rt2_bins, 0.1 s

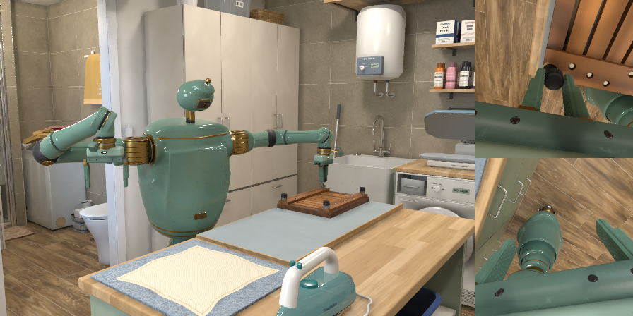R 267 -420 212, 0 0 -100, -50 -87 0, 110. L 211 665 93, 0 0 -100, 24 -97 0, 25. Base. Camera 1649 -880 497, -81 58 -14, 58 81 0

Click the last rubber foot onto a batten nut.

0 128 128 128 128 128 128 0 128 128 128 128 128 128 255 128 128 128
